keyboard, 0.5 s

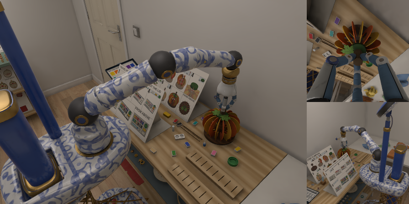R 300 636 769, 0 100 0, 64 0 -77, 10, tips 0 -13 145, 11 7 145, -12 5 145. Base. Camera 821, -4 60 80, 100 6 0

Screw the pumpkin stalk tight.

> e20 x10
